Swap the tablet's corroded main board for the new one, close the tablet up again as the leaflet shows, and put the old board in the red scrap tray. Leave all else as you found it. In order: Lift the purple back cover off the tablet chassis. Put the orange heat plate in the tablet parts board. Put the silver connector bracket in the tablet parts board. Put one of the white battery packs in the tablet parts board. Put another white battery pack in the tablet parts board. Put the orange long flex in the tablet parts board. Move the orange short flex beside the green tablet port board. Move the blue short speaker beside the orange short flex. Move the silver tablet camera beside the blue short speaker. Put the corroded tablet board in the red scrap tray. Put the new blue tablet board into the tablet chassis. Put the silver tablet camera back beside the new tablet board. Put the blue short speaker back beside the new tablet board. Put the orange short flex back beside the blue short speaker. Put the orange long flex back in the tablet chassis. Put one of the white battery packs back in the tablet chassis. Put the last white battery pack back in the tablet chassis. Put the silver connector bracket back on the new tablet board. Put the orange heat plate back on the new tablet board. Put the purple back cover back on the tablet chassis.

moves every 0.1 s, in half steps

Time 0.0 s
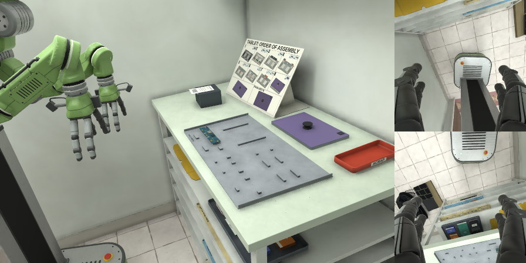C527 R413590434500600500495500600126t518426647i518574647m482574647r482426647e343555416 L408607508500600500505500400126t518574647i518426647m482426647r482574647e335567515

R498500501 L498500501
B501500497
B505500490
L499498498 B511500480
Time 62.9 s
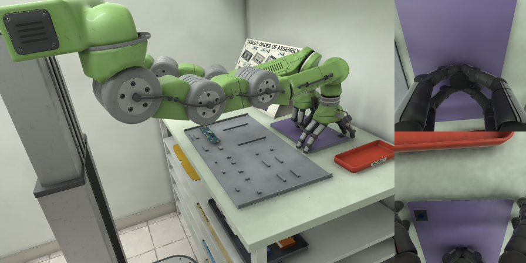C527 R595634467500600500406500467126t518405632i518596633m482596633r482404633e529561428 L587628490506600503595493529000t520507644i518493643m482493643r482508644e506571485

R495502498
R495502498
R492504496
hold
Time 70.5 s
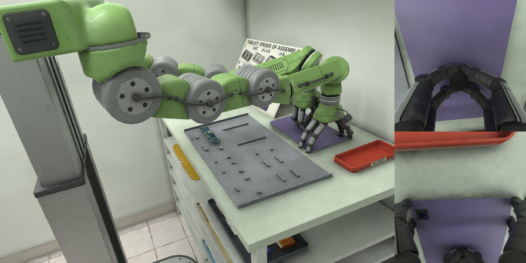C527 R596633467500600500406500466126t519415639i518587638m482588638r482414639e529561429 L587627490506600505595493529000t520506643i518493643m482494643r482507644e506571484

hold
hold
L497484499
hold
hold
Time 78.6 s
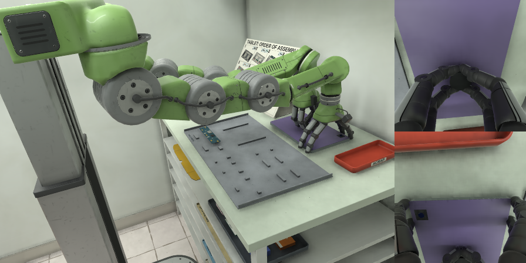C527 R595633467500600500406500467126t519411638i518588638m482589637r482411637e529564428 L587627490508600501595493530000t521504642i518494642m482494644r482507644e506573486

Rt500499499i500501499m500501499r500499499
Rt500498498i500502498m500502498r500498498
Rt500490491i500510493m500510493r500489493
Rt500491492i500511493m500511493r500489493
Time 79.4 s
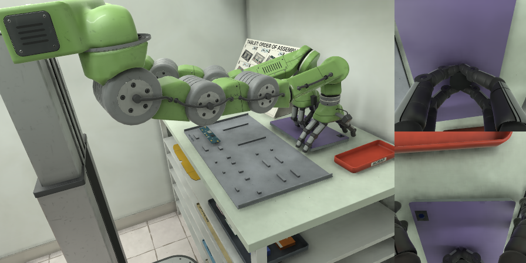C527 R595633467500600500406500467126t519403630i518598632m482598632r482402632e528565428 L587627490507600500595493530000t521504642i518494642m482495643r482507644e506573486

Ri500499500
R495494498
R496492495 L494496500501500497500
R497486492
R498480488 L496496499501500496500
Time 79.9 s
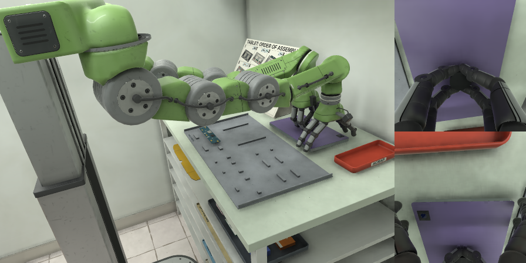C527 R596632466500600500406500467126t519403630i518597632m482598632r482402632e528564428 L587628490508600501595492530000t521504642i518494642m482495643r482507644e505575486

R498474484 L497496499501500496500
R497474480 L497496499501500496500
R498478477
R499484475
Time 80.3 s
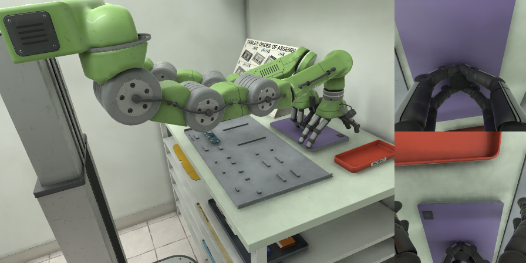C527 R596627463500600500406500467126t519403630i518597632m482598632r482402632e528566426 L587628490511599501595489530000t521504642i518494642m482495643r482507644e504577486

R501486472
R500486470
R500490470
R501492472
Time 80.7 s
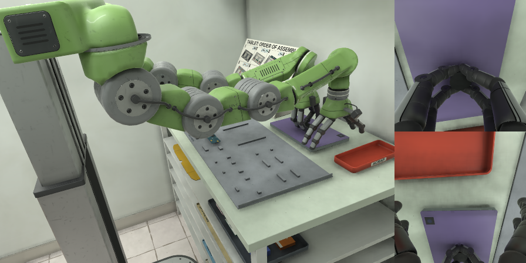C527 R597625457500600500406500467126t519403630i518597632m482598632r482402632e528568423 L587628490511599501595489530000t521504642i518494642m482495643r482507644e504577486

R501492478 L496496499
R500494483
hold
R496496495 L496494499
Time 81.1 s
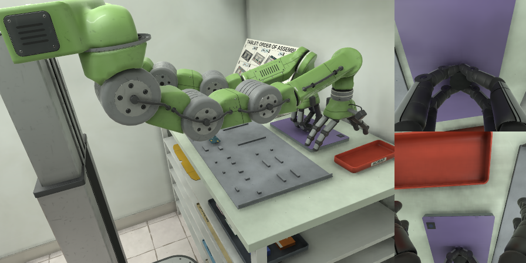C527 R598625454500600500406500467126t519403630i518597632m482598632r482402632e528568421 L587628490511599501595489530000t521504642i518494642m482495643r482507644e504577486

hold
hold
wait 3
L494496500
hold
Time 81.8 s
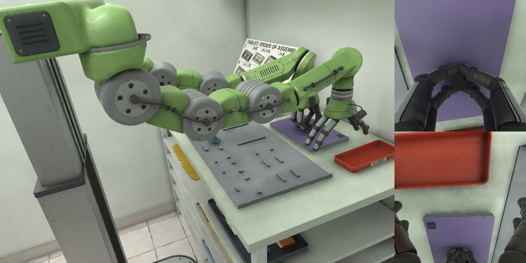C527 R598625454500600500406500467126t519403630i518597632m482598632r482402632e528568421 L587628490511599501595489530000t521504642i518494642m482495643r482507644e504577486

hold
hold
Rt500502502i500500501m500498501r500502501
Rt500525517i500491507m500488509r500516511
Rt500558526i500455523m500454523r500546523
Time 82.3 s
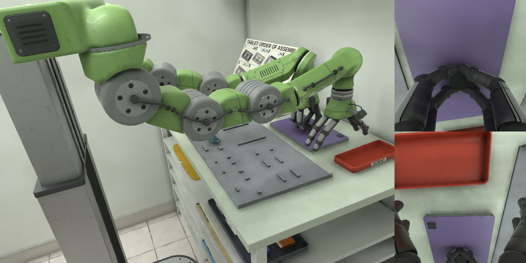C527 R598625454500600500406500467126t519408635i518596633m482595634r482405634e528568421 L587628490511599501595489529000t521504642i518494642m482495643r482507644e503577486

Rt500587520i500429524m500429523r500570523
Rt500601494i500430516m500431516r500567514
Rt500585475i500446504m500447503r500552503
Rt500548477
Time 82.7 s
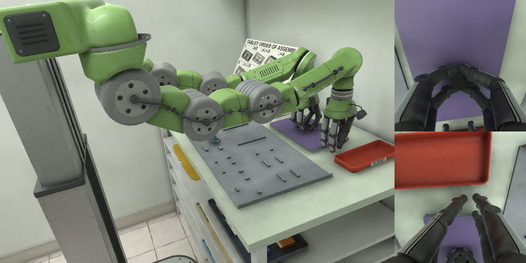C527 R598625454500600500406500467000t519517647i518526657m482524657r482477657e528568421 L587628490511599501595489529000t521504642i518494642m482495643r482507644e503577485

Rt500520487i500491499m500489499r500509499
Rt497510494i500478494m500494495r500506496
Rt492498500i500475480m500494482r500506482
Rt485484502i500478461m500497463r500507464
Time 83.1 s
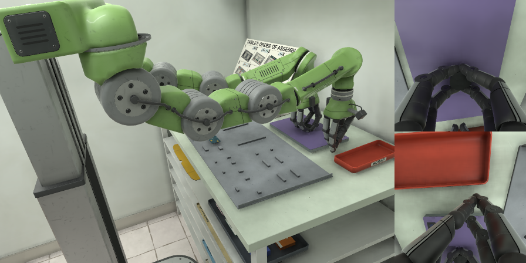C527 R598625454500600500406500467000t516521645i518528655m482506651r482493651e528568421 L587628490511599501595489529000t521504642i518494642m482495643r482507644e503577485

Rt484480502i500483453m500504458r500500457
Rt490482502i500485461m500505469r500496469
Rt497493500m500503488r500495487
Rt499496500i500502495r500498498
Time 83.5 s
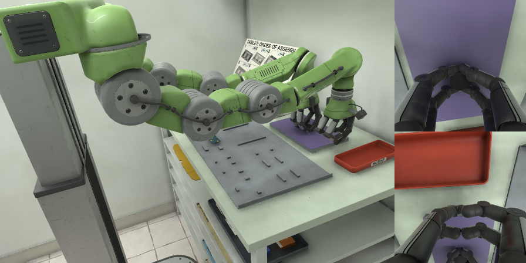C527 R598625454500600500406500467000t501502647i518510610m482510610r482491611e528568421 L587628490511599501595489529000t521504642i518494642m482495643r482507644e503577485

Rt499498500m500501498r500498498
L496494501499500498500
R496498499500502500500
R496498499500506500500r500499499 L496494501499500498500
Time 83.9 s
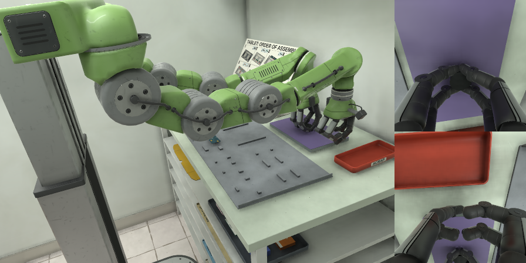C527 R598625454500600500405500467000t500500646i518511608m482511609r482490609e528568421 L587628490512599501595488529000t521504642i518494642m482495643r482507644e503578486

R496498499500512500500
R498500501500520500500 L496494499501500497500
R498500501500526500500 L496492499
R497500503499530498500
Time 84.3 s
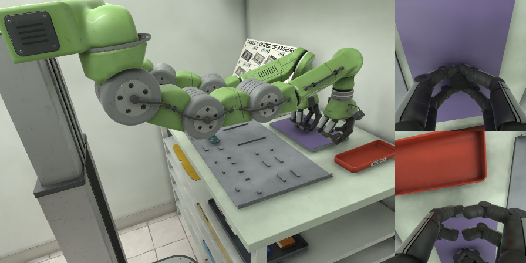C527 R598625454500600500402500480000t500500646i518511608m482511608r482489608e529568421 L587628490513599502595487529000t521504643i518494642m482495643r482507644e502579485

R497502503501534497500
R499502504502536499500
R499504503500538500500
R499502503500538500500
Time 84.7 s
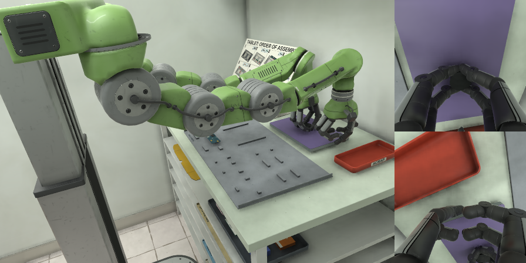C527 R599626455500600500400500505000t500500646i518511608m482511608r482489608e529568422 L587628490513599502595487529000t521504643i518494642m482495643r482507644e503579486

R496504501500538500500
R496502501500536500500
R494504502500536500500
R494502502500536500500
